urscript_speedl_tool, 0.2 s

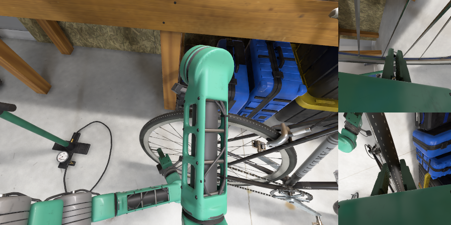R 117 464 230, 20 98 9, 20 -13 97, 27. L -55 828 210, -39 42 82, 16 91 -38, 7. Base. Camera 1092, 0 89 46, 100 0 0

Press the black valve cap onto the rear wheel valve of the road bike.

speedl(in_tool([0.000, 0.000, 0.000, 0.00, 0.00, 0.00]), a=5) # right
rq_move(221) # right
speedl(in_tool([-0.011, 0.004, 0.004, 0.00, 0.00, 0.00]), a=5) # left
rq_move(255) # left
set_base([0.000, 0.000, 0.00])
